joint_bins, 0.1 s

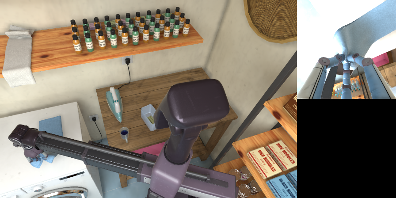R joints -102 212 196 0 -90 117, -128 830 196, 0 0 -100, 97 -25 0, 6, tips 0 -11 146, 9 5 146, -10 6 147. Torso joints 803. Camera -288 156 1250, 59 25 -77, 44 -90 4

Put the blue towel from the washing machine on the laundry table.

128 128 128 128 128 128 77 128 128 128 128 128 128 128 128 128 136
